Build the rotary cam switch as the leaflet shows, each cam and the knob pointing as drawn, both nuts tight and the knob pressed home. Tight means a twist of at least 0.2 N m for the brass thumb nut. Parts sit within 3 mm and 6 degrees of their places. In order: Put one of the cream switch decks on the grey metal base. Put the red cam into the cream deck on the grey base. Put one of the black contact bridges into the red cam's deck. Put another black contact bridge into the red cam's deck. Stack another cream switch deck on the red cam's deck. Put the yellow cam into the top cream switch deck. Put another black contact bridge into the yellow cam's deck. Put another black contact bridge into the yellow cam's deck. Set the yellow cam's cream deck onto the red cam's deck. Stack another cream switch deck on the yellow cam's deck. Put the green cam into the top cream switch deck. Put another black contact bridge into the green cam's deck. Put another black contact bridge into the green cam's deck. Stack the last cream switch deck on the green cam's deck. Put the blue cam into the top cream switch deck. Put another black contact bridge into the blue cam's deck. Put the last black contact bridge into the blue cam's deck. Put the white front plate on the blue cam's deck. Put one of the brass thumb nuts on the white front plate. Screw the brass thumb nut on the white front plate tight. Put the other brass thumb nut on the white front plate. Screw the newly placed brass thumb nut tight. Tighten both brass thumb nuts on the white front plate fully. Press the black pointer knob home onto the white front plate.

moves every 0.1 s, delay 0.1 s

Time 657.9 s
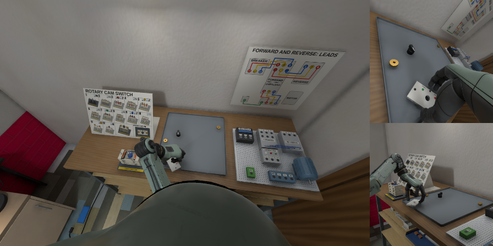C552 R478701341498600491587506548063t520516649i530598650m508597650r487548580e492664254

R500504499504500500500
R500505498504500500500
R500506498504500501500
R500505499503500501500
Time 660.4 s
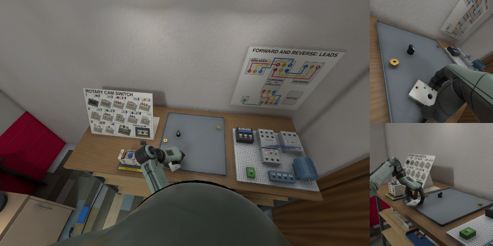C552 R478704340497600499587503548051t520522648i530592650m508592649r487550571e494664250

Rr500501497
hold
hold
R500496500
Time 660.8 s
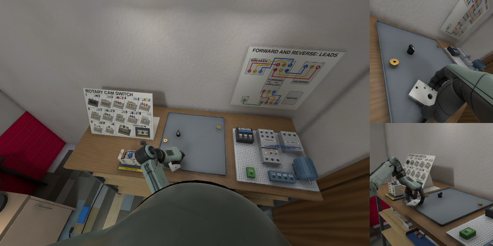C552 R478704340497600499587503548051t520522648i530592650m508592649r487551568e494664250

R500492500501498500500
R500492500502497500500
R499493500502496500500
R498494500502494501500
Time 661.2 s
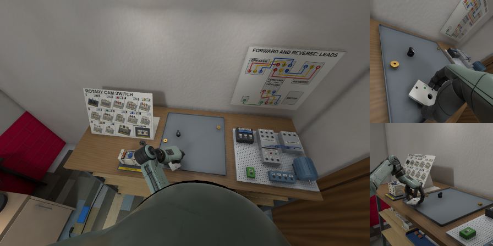C552 R478701340497600500586502551051t520522648i530592650m508592649r487551568e495664249

R497494500502492501500
R496494500503491500500
R496494500504490500500
R496494501504490501500
